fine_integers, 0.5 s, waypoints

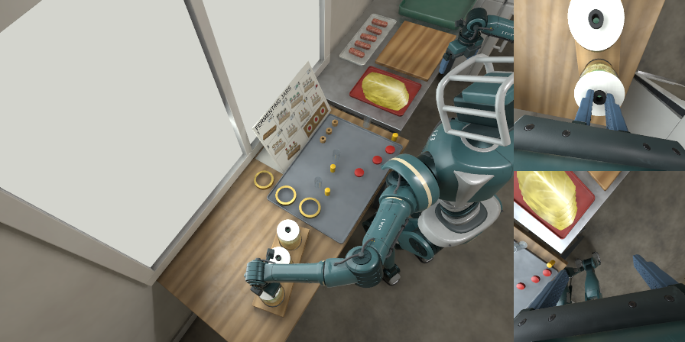R 379 -335 285, 0 0 -100, -17 -99 0, 110. L 58 746 190, 0 0 -100, -90 -43 1, 20. Base. Camera -214 710 1400, 49 -11 -87, -49 -86 -16
37875,-33490,28544,-31282,2679,-29,11000,5830,74618,18967,26513,-16762,-30,2039,0,0,0

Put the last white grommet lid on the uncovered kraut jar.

37873,-33497,28545,-31281,2682,-30,11000,5871,74618,17098,26515,-16765,-28,1109,-2,0,0
